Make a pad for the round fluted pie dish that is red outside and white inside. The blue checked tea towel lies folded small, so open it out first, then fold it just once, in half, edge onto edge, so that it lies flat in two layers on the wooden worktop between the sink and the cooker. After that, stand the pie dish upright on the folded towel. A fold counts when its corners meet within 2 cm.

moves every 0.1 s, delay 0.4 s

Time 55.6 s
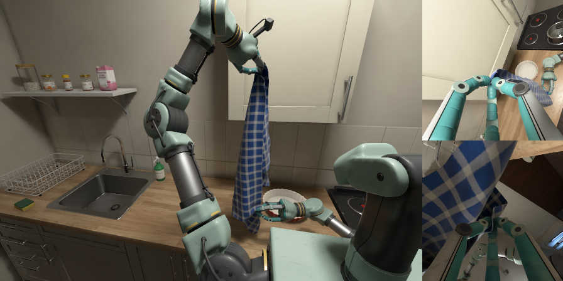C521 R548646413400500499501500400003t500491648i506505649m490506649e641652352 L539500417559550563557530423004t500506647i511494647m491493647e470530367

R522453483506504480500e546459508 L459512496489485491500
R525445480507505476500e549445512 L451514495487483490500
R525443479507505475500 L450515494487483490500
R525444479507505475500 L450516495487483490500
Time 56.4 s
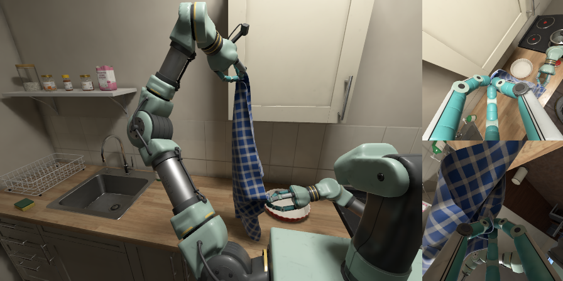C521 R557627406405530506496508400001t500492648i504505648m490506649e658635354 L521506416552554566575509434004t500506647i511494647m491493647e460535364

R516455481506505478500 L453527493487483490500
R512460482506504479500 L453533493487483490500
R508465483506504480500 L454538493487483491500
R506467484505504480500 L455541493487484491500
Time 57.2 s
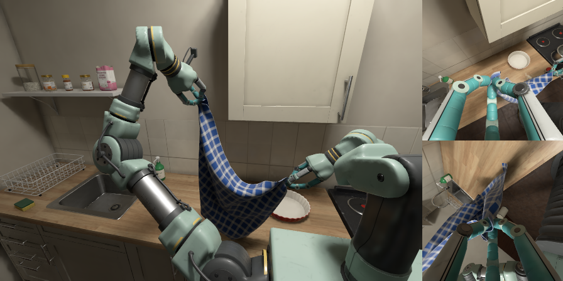C521 R570596393437574524494526404001t500492648i504505648m490506649e668580358 L485527415537566565593472475004t500506647i511494647m491493647e438550355

R505469483506504481500 L456543492487484491500
R505469484505504481500 L456542493487484491500
R505470485505504481500 L457541493488484491500
R506472485505504482500 L458539494488484491500
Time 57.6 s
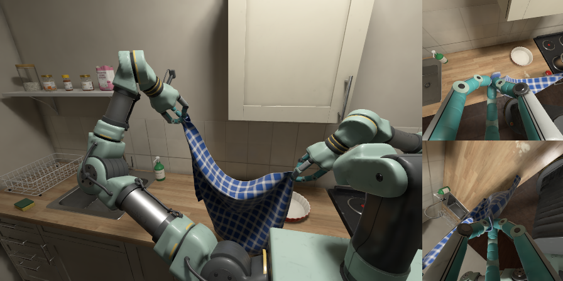C521 R572587389454584530495531405001t500492648i504505648m490506649e664565356 L471540414533570563592460495004t500506647i511494647m491493647e431559351

R506476486505503484500 L462534494489485492500
R506479488504503486500 L468529495490487492500
R506483490504503487500 L473523496491488493500
R507486492503503489500 L477519497491489494500
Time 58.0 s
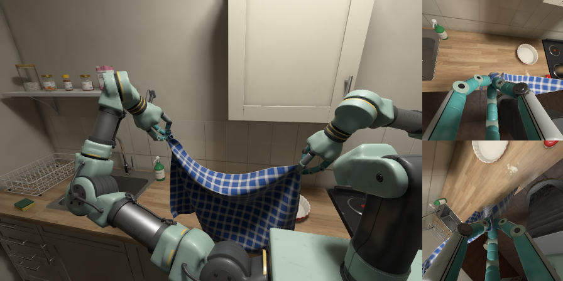C521 R574576384478590537499538407001t500492648i504505648m490506649e653542349 L453557412529577557584451522004t500506647i511494647m491493647e423572345

R506490493502502491500 L483513497493492496500
L491506497496495498500
L497501498
hold
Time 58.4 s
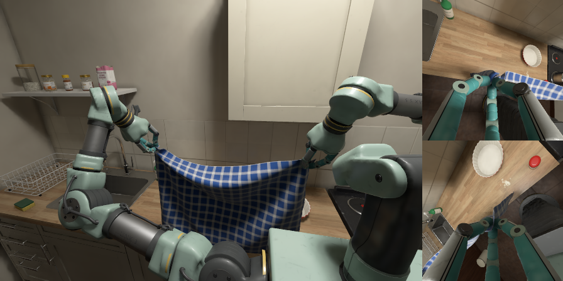C521 R576571381493591541502541409001t500492648i504505648m490506649e648533345 L443566411529580552576448538004t500506647i511494647m491493647e421577343

hold
hold
hold
L501498498
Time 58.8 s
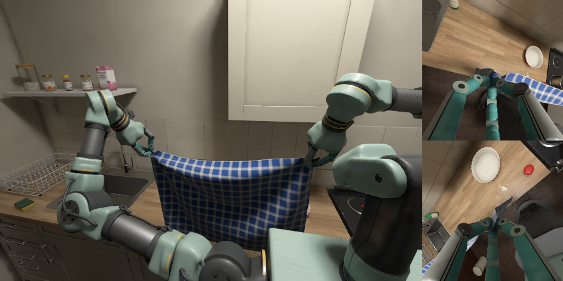C521 R577569380499591542503542409001t500492648i504505648m490506649e645529342 L440569411528582550572448545004t500507647i511494647m491493647e421578342

L502497497
L503497497
hold
hold
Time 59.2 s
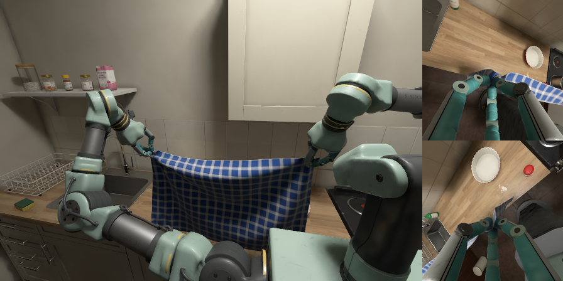C521 R577569380499591542503542409001t500492648i504505648m490506649e645529342 L440569411528582550573448545004t500507647i511494647m491493647e421578342

hold
hold
hold
hold
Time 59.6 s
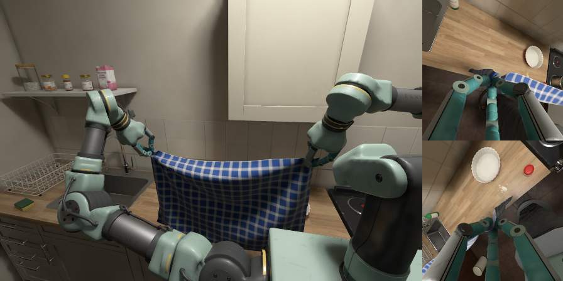C521 R577569380499591542503542409001t500492648i504505648m490506649e645529342 L440569411528582550572448545004t500507647i511494647m491493647e421578342

hold
hold
hold
hold
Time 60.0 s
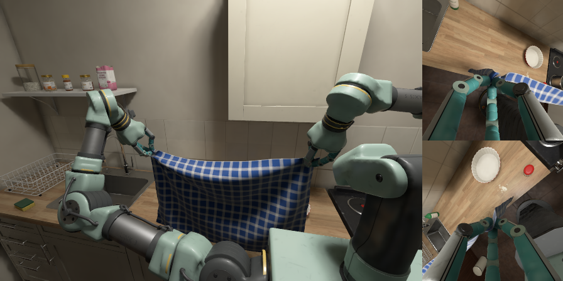C521 R577569380499591542503542409001t500492648i504505648m490506649e645529342 L440569411528582550573448545004t500507647i511494647m491493647e421578342

hold
hold
hold
hold
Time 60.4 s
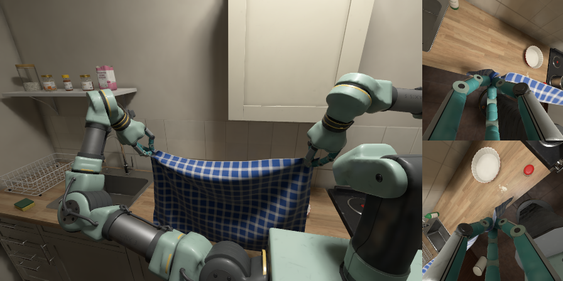C521 R577569380499591542503542409001t500492648i504505648m490506649e645529342 L440569411528582550573448545004t500507647i511494647m491493647e421578342

hold
hold
hold
hold
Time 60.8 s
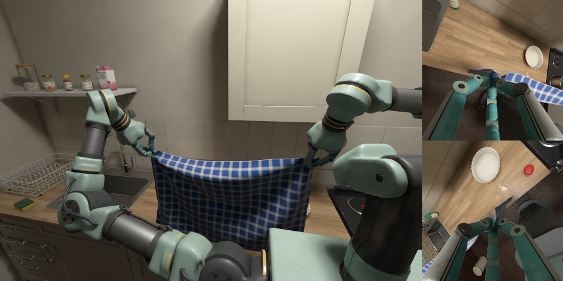C521 R577569380499591542503542409001t500492648i504505648m490506649e645529342 L440569411528582550573448545004t500507647i511494647m491493647e421578342

hold
hold
hold
hold
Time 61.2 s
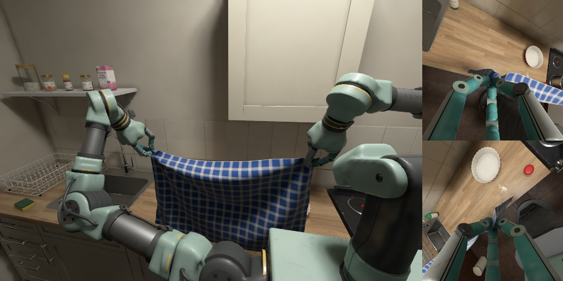C521 R577569380499591542503542409001t500492648i504505648m490506649e645529342 L440569411528582550573448545004t500507647i511494647m491493647e421578342

hold
hold
hold
hold
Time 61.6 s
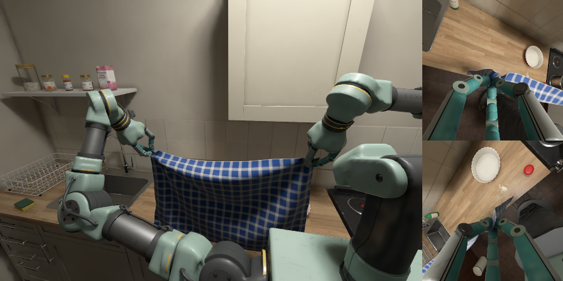C521 R577569380499591542503542409001t500492648i504505648m490506649e645529342 L440569411528582550573448545004t500507647i511494647m491493647e421578342

hold
R503509509 L502513508495504497500
R505520520 L504527519489508493500
R507529530 L505538529485510491500
R508530536 L506538535485509492500
R509528539 L508534538489507494500
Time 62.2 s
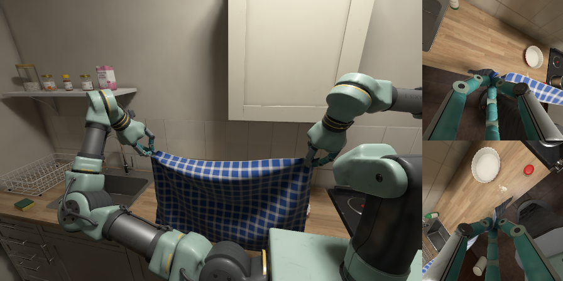C521 R577569380499591542503542409001t500492648i504505648m490506649e645529342 L440569411528582550573448545004t500507647i511494647m491493647e421578342

R510526541 L509530540493505496500
R511524543 L510526543
R511523544 L510523545
R511523546502500500500 L510523546
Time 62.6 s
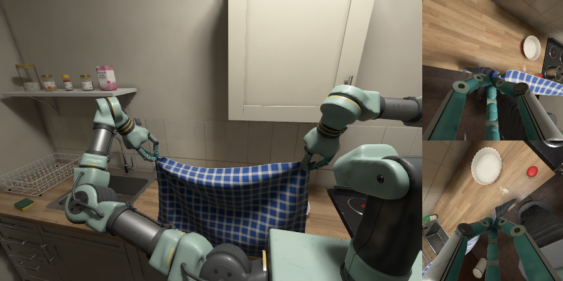C521 R578577389499591542503542409001t500492648i504505648m490506649e647535347 L442580419538586534573449546004t500507647i511494647m491493647e423577348

R510525547503500500500 L510524546503499500500
R510528546504500500500 L510527544504498499500
R510530544505500501500 L509528542506497498500
R510532542506500501500 L509531540507497498500
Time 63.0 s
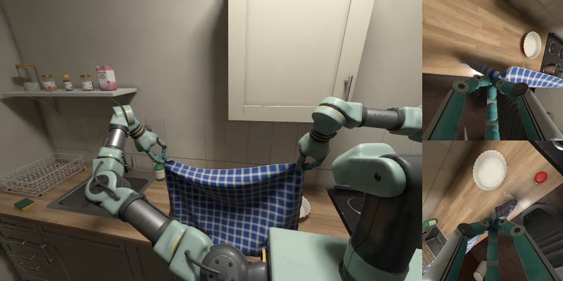C521 R582586404499591541503541409001t500492648i504505648m490506649e648542353 L445590434543586526573450546004t500507647i511494647m492493647e429575358

R510534542506500501500 L509532539509496498500
R510537542505500500500 L510536539510495500500
R510540542 L510539540511493502500
R510544543502500500500 L510543540512492504500
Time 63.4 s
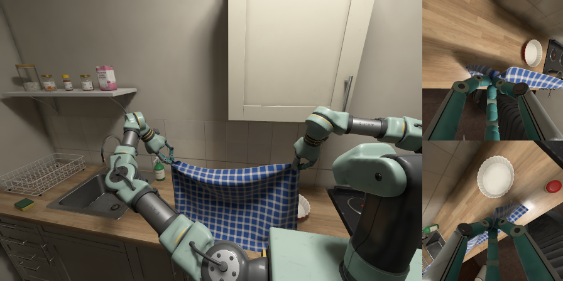C521 R586596420499590544503544410001t500492648i504505648m490506649e648550359 L449600450544585529572448545004t500507647i511494647m492493647e436576368

R510546543 L510545541513491505500
R510547543502500500500 L511546540513490506500
R509546541503500500500 L511545539514489506500
R509544539505500500500 L511543537515488507500
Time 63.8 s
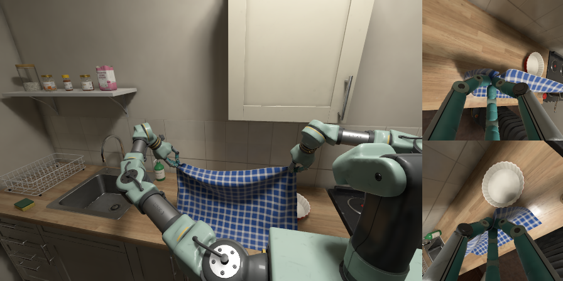C521 R589609436498587549503549413001t500492648i504505648m491506649e647561364 L452612465543581540569442543004t500507647i511494647m492493647e439584374

R509542536507500501500 L510542535516487507500
R509541534509499501500 L509540534517486508500
R508540533510500501500 L510540533518486507500
R508540533510500501500 L511539533519485507500
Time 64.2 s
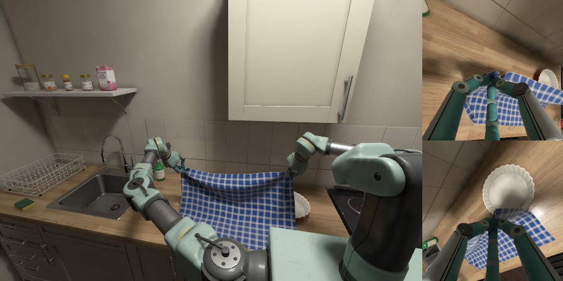C521 R593627453498586550503550414001t500492648i504505648m491506649e642577371 L456630481531575558568440542004t500507647i511494647m492493647e441596377

R507539533510500501500 L510539533519485507500
R508539533510500501500 L511539533518485508500
R507537531510500501500 L511537531517487508500
R505526521 L509526521512491505500
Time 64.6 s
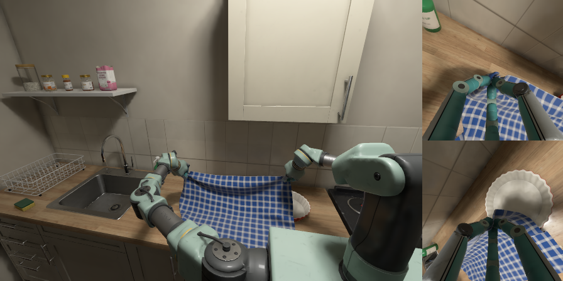C521 R596640464498582557503557418001t500492648i504505648m491506649e640587374 L458643493517566573566437542004t500507647i511494647m492493647e444604378

R503512509 L505512509507495503500
hold
hold
R500497496501500500500
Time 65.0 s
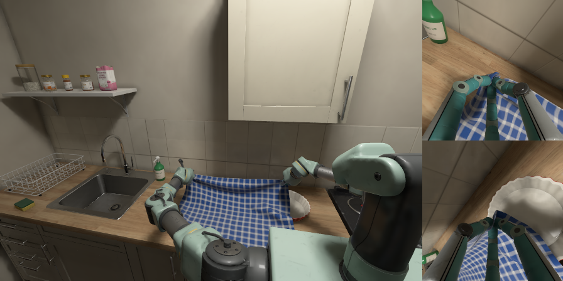C521 R599654476497576565503565424001t500492648i504505648m491506649e635600375 L461656505499550587564434539004t500507647i511494647m492493647e454615384

hold
hold
hold
L502498498
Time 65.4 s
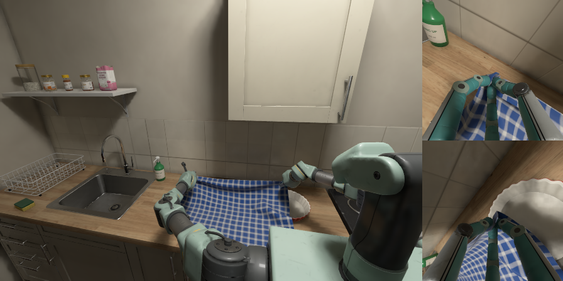C521 R599657479497574568503568427001t500492648i504505648m491506649e633603376 L462660508495545589564433538004t500507647i511494647m492493647e458620385

R501498497
hold
hold
hold
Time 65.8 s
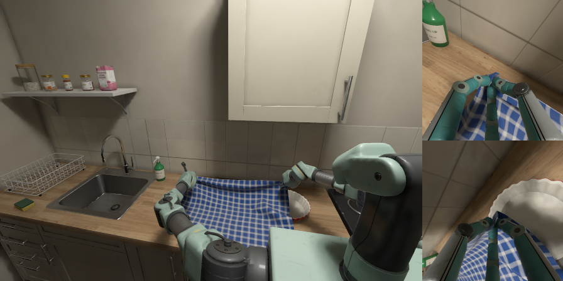C521 R599657479497573568503568427001t500492648i504505648m491506649e632603376 L462660508494545589564433538004t500507647i511494647m492493647e458620385

hold
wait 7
R500495495 L501495495
R498481484498500500500 L498480484496500499500
R496464470495500500500 L495463471492501497500
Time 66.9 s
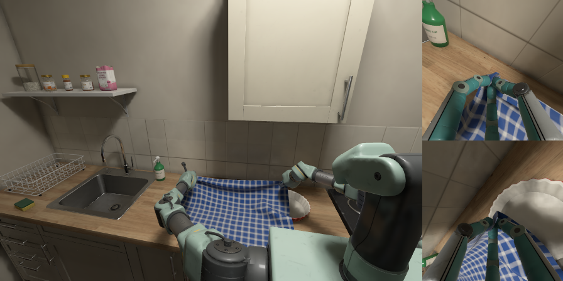C521 R599657479497573568503568427001t500492648i504505648m491506649e633603376 L462660508494545589564433538004t500507647i511494647m492493647e458620386

R495451459493500500500 L493449460489502496500
R494446454492500500500 L493447455488503496500
R494446454492500499500 L493446455487503496500
R494446456492500499500 L493447457487503496500
R493448457492500499500 L493447458487503495500
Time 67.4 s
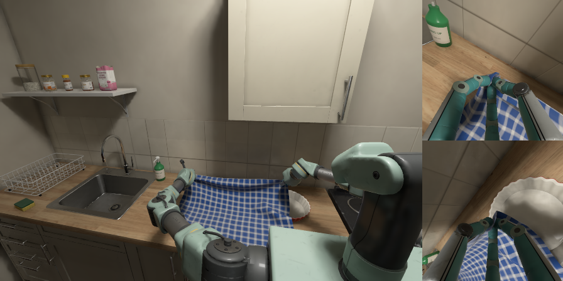C521 R598650474497575566502566425001t500492648i504505648m491506649e636599375 L461653504495549587563434541004t500507647i511494647m492493647e453616383

R493448458492500500500 L493447458487502495500
R493447457492500500500 L493447457487502495500
R493447455492500500500 L493447456488502495500
R493448453492500499500 L493448455489501494500
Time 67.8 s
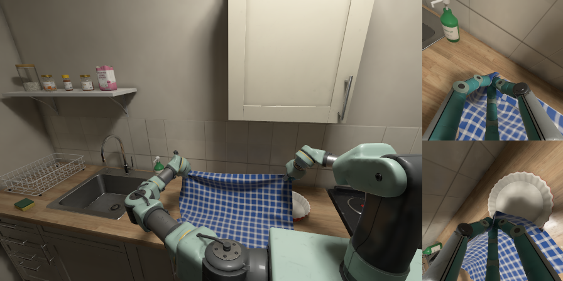C521 R595633459498580559503559420001t500492648i504505648m491506649e644584372 L457636489500561579561438548004t500507647i511494647m492493647e440604374

R492451452492500499500 L492449454491500493500
R492452451493500499500 L492451453492499492500
R491453451493500500500 L492452452493498491500
R492453451494500500500 L492453452493498491500
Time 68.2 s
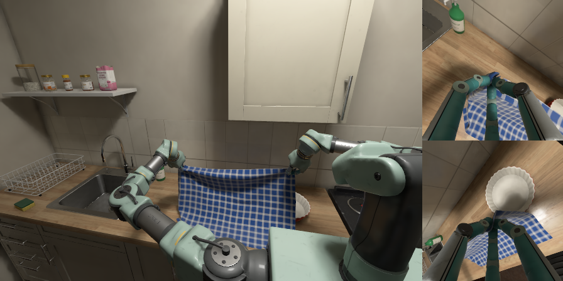C521 R592615445498585552503552415001t500492648i503505648m491506649e647569368 L454619475505572569559442556004t500507647i511494647m492493647e433594368

R492454451493500500500 L492452452494497491500
R492454450494500499500 L492453452494497491500
R492455450493500499500 L492453451494497491500
R491457450494500499500 L492457451494498492500
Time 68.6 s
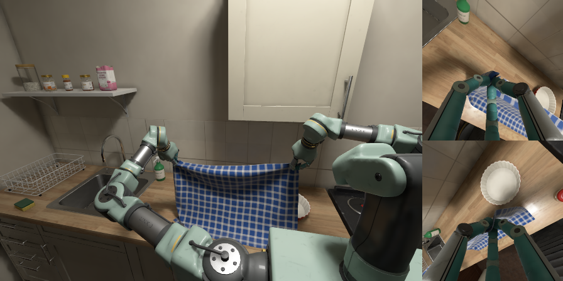C521 R588599428498589545503545411001t500492648i503506648m491506649e647556362 L450603459511577563553442562004t500507647i511494647m492493647e429588360

R491462451493500500500 L492461451495499493500
R491470451493500500500 L491469451496499495500
R492477451492500500500 L492476451497500496500
R492484451492500499500 L492483451
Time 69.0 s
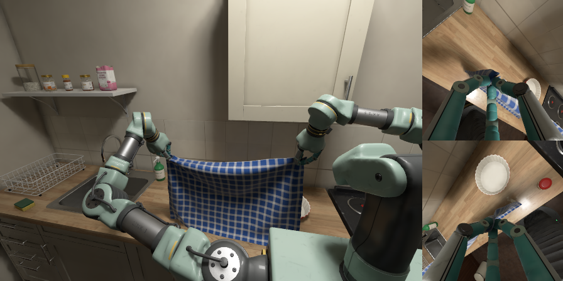C521 R584582410499593538503538407001t500492648i503506648m491506649e646541353 L446586441517580557544442568004t500507647i511494647m492493647e425583353

R492488452492500499500 L492487451499500498500
R492494453492500499500 L492493452499500499500
R493499456493500500500 L493498455
R494507460494500500500 L494506460498500500500
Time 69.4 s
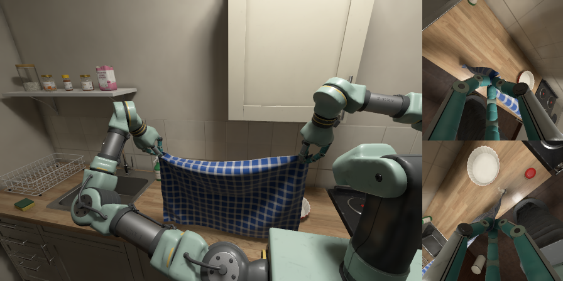C521 R581574395499595531503531405001t500492648i503506648m491506649e644535349 L443578426521581554541442571004t500507647i511494647m492493647e423582349

R495514465495500500500 L495513464
R496521470 L496520469497500500500
R496526474497500500500i482485486 L496525472497501501500
R497532479e499509509 L497531478496501501500e495522477
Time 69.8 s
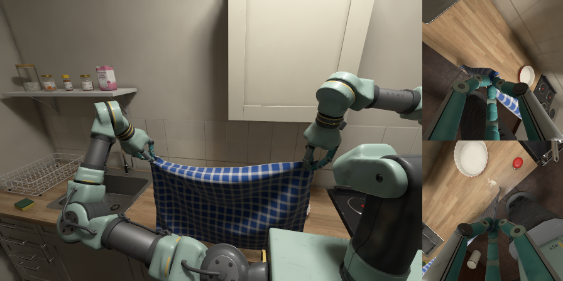C521 R577573380499597523503523403001t500492648i503506648m491506649e643531345 L439577411522582553540442571004t500507647i511494647m492493647e419585340

R498538484498500500500e500522520 L498537482496500502500e496523478
R499545489 L499544489495500502500e498524480
R500550493 L500549493494500502500
R501553497 L501552497494500502500
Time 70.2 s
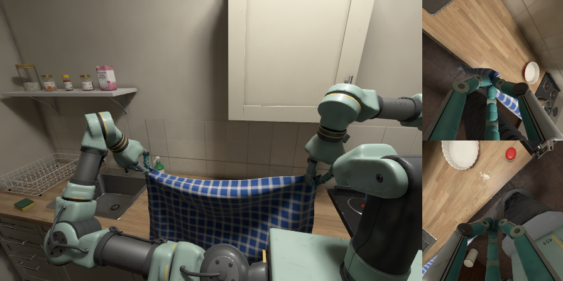C521 R575580370500598519503519402001t500492648i503506648m491506649e644533347 L437584401522583551541445573004t500507647i511494647m492493647e416591332

R502554498 L501553497494500502500
R501554498 L501554497494500502500e501520484
R501551497 L501550496495500502500e502520487
R500536497 L501535497496500502500e501512491
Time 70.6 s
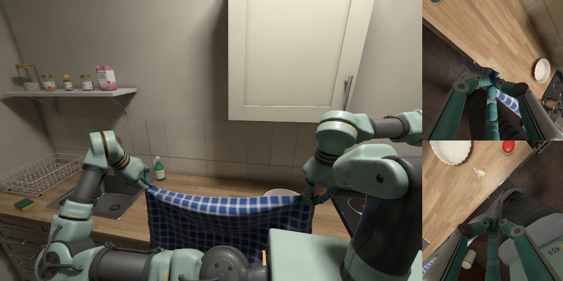C521 R574596367500598518503518402001t500492648i503506648m491506649e644541354 L436600397519587546542450576004t500507647i511494647m492493647e415599324

Le501507497
R501504498
hold
L501498498
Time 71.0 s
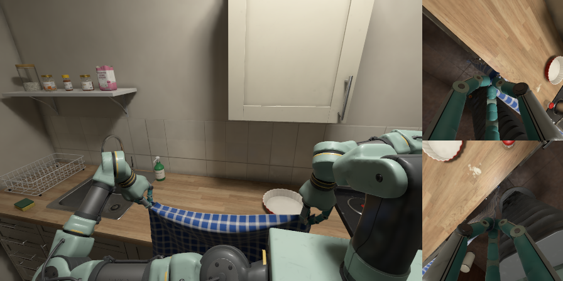C521 R574615367500598517503517402001t500492648i503506648m491506649e644552361 L436619397517590540543457579004t500507647i511494647m492493647e415606318

hold
hold
R504498516502500500500 L504498517501500500500
R508497534505500501500 L507497535
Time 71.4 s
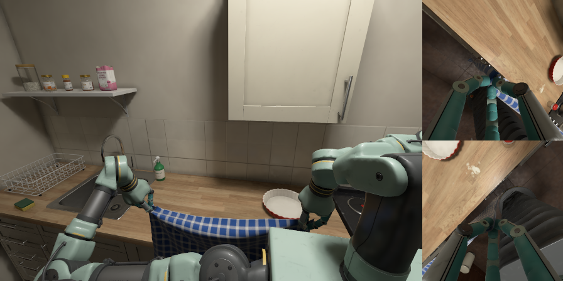C521 R574618366500598517503518402001t500492648i503506648m491506649e644555363 L436621396516591539544458580004t500507647i511494647m492493647e415608317

R511497548507500501500 L511496550502500499500
R513497552507500501500 L512496554
R512498552507500500500 L512496553
R512497551507500500500 L511496552502500500500
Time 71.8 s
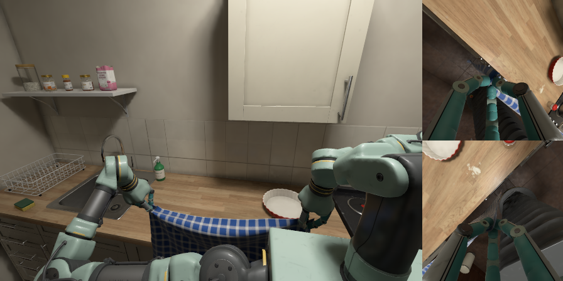C521 R575617369500598518503518402001t500492648i503506648m491506649e644555363 L437621399517591539543458580004t500507647i511494647m492493647e415608318

R511498550508500500500 L511497551503500500500
R511498549508500501500 L511498551
R511502549508500501500 L511501551504499500500
R512506550507500501500 L511505550506499501500
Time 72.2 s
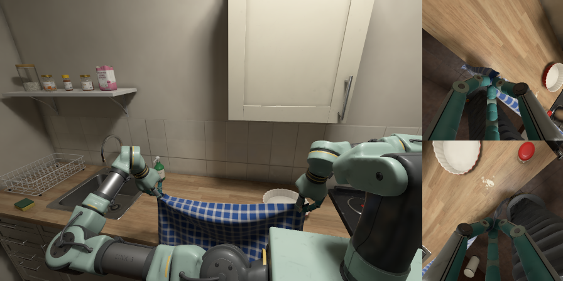C521 R579617387499597526503526403001t500492648i503506648m491506649e649556362 L441621418517590540543457579004t500507647i511494647m492493647e416598330

R512511550507500500500 L511510549508499501500
R511514549507500500500 L511513547509499502500
R510515549508500500500 L510514547509499502500
R510516548508500501500 L510515546509499503500
